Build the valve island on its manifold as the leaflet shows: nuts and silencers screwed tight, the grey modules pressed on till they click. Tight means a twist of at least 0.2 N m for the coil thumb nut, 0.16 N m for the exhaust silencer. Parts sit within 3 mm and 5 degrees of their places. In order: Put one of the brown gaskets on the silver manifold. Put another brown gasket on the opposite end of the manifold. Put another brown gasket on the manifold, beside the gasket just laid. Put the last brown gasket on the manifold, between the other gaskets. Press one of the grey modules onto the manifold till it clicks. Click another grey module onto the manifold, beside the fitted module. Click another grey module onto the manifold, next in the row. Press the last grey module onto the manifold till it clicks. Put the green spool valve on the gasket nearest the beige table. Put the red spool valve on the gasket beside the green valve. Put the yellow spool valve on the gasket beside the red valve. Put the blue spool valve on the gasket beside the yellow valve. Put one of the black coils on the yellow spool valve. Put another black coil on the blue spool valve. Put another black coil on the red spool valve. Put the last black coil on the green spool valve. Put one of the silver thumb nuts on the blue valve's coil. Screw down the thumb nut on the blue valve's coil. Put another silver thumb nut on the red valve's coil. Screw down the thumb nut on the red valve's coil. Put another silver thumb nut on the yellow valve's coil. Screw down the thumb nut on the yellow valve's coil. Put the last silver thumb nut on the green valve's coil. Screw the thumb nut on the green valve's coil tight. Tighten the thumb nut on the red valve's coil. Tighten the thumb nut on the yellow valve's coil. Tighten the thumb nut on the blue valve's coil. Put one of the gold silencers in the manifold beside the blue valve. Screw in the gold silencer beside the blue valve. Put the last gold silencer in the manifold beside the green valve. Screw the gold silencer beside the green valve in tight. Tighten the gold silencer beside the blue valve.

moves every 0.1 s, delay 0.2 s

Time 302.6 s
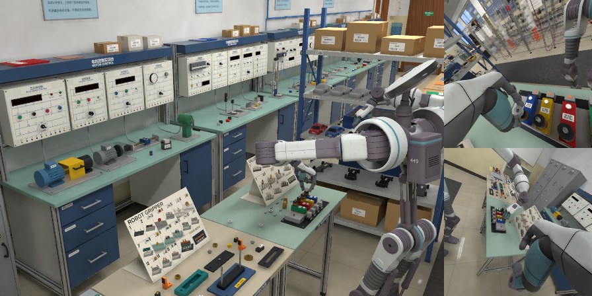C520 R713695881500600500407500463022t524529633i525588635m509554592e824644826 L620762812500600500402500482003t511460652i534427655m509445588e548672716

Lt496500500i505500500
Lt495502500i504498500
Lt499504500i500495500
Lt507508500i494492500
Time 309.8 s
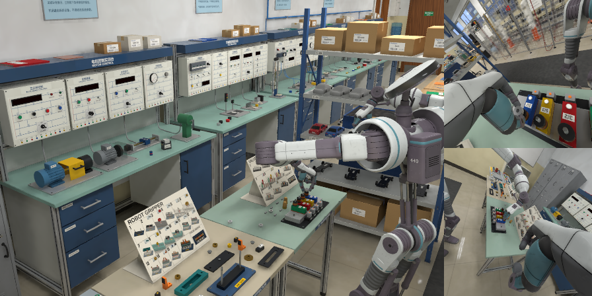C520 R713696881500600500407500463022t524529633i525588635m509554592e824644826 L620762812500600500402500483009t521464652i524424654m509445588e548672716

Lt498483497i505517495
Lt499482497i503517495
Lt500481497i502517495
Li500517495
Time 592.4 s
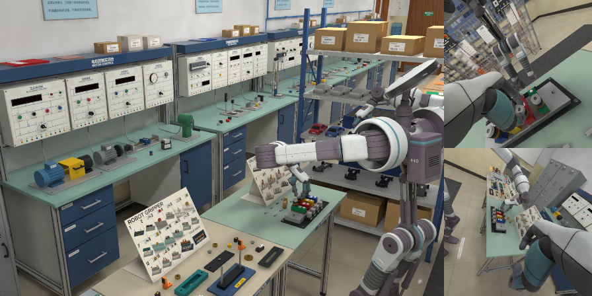C520 R714696881500600500407500463022t524529633i525588635m509554592e824644826 L605762791500600500422500563013t525460653i533422655m508431653e548676713

hold
hold
L499500499t502480494i498517495m500506498
L499500499500502500500
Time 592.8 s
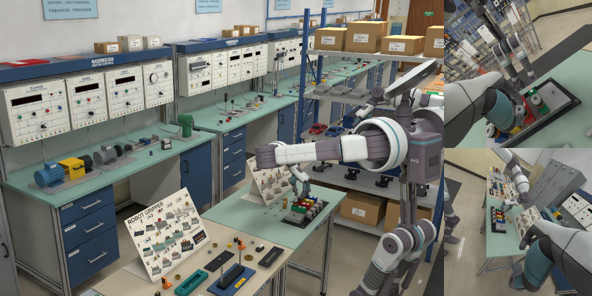C520 R713695881500600500407500463022t524529633i525588635m509554592e824644826 L605762791500600500421500562011t516458652i533422655m508431653e548676713

L499500499500506500500t505480493i498517494m500506497
L499500499500511500500
L499500499500514500500
L498500499500515501500t505479493i497518494m500505498
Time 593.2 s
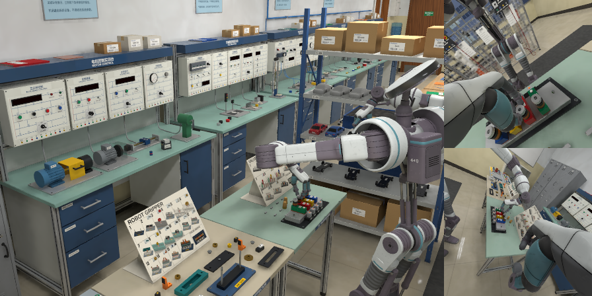C520 R713696881500600500407500463022t524529633i525588635m509554592e824644826 L605762791500600500425500566010t517458652i534422655m508432653e549676715

L498500499500514501500
L498500498500513500500e503495510
L497500498500509500500t504479493m500502499
Lt508480494i496520493m500501500
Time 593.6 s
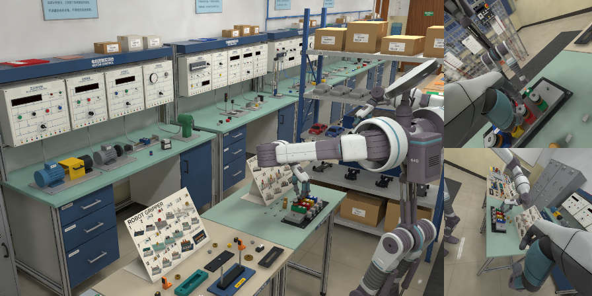C520 R714696882500600500407500463022t524529633i525588635m509554592e824644826 L606762792500600500438500578010t518458652i535421655m508434653e550676719

hold
L496500499500500501500
hold
Lt509480494i496522493
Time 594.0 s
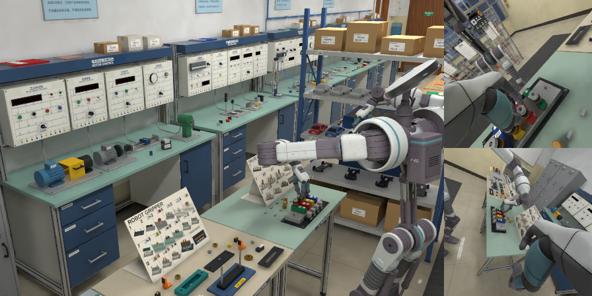C520 R714696881500600500407500463022t524529633i525588635m509554592e824644826 L606761791501600500443500582007t516456652i534421655m508435653e551675721

hold
Lt510480493i497522492
hold
hold
L499500500500500500500t511479493
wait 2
Lt510480493i496521492m500505496
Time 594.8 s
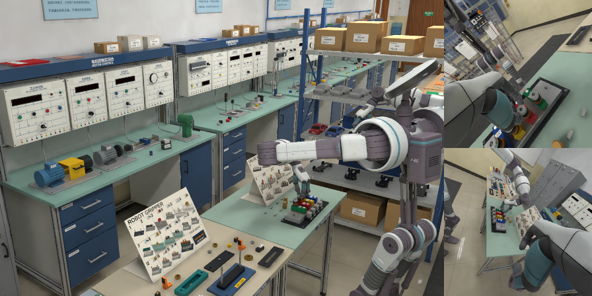C520 R714696881500600500407500463022t524529633i525588635m509554592e824644826 L606761792501600500443500582007t518457652i535422655m508436652e551675721

L500500500500500500500
hold
hold
Lt510479493m500500501
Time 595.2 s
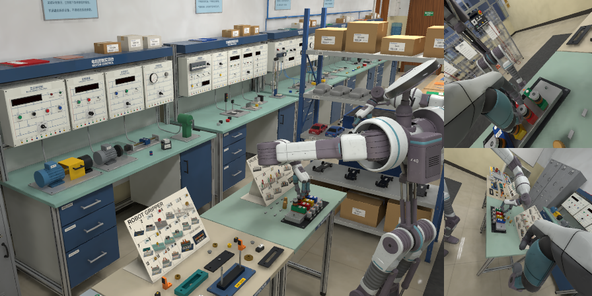C520 R713696881500600500407500463022t524529633i525588635m509554592e824644826 L607761792501600500443500582005t519457652i535422655m508440649e551675721

L500500500
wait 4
Lt505489497i498511497
Lt500499500i500501500
Lt500501500i500499500m500499500
hold
Lt501501499i500500499m500498500
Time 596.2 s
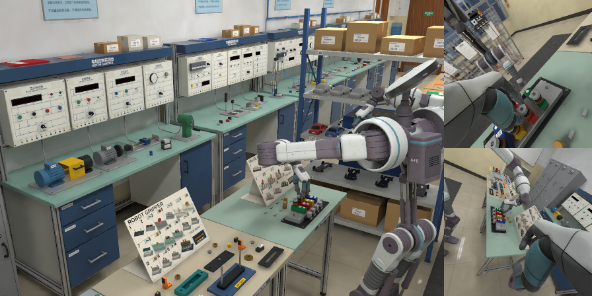C520 R713696881500600500407500463022t524529633i525588635m509554592e824644826 L607761792501600500443500582008t519459653i535420656m508440650e551675721

Li500499499m500498500
Lt501505500i500496500m500494501
Lt502509501i499493500m501484503
Lt502512501i499492500m501480504
Lt501508501m500483503
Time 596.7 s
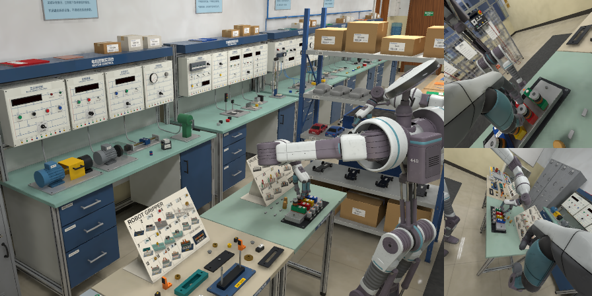C520 R713696881500600500407500463022t524529633i525588635m509554592e824644826 L606761792501600500443500582016t520462652i535417655m509435650e551675721

Lt500503500i500499499m500490501
Li500502500m500495501
hold
hold
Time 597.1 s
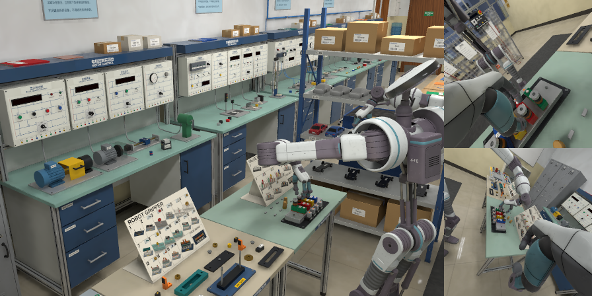C520 R713696881500600500407500463022t524529633i525588635m509554592e824644826 L606761792501600500443500582037t521471653i534412654m509415654e551675721

L498498499500498500500t500501500i500499500m500499500
L495495498500494501500m500499500
L494495498500489501500i500499500
L496497499500485500500
L498500498500482500500
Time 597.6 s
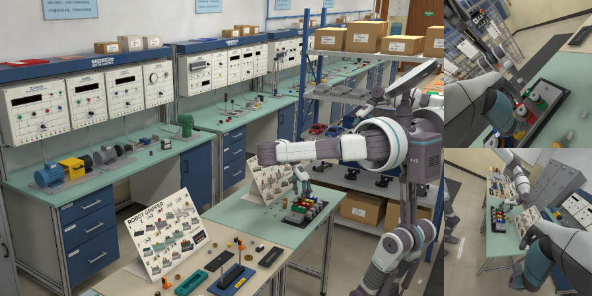C520 R713696881500600500407500463022t524529633i525588635m509554592e824644826 L606760791500600500440500580038t521471653i534412655m509413655e550675720

L499500499500482500500
L499500499500482500500e494499483
L500500500500482500500
L499500499501482500500
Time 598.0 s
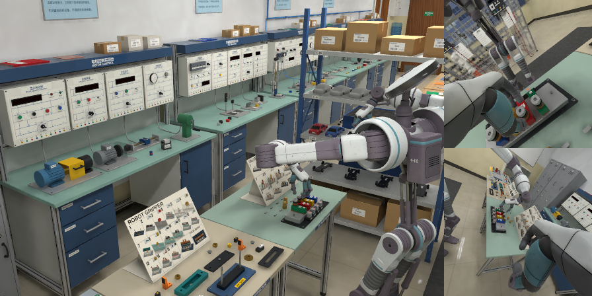C520 R713696881500600500407500463022t524529633i525588635m509554592e824644826 L604760791499600500423500564039t521472653i534412655m509413655e548675713

L499500499501482499500
L499500499501482499500
L499500500500482499500e495498482
L499501499500483500500
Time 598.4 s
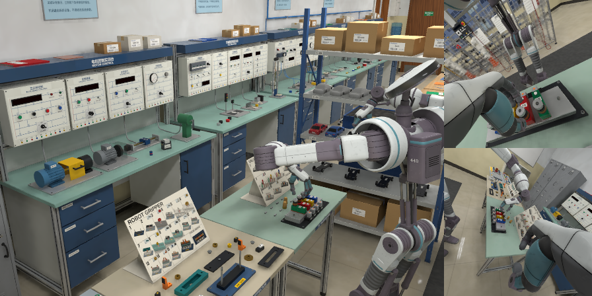C520 R713696881500600500407500463022t524529633i525588635m509554592e824644826 L604760791499600500409499542039t521472653i534412655m509413655e546675706

L499501499500483500500
L499500499501483500500
L499500499501485500500
L499500499501487499500
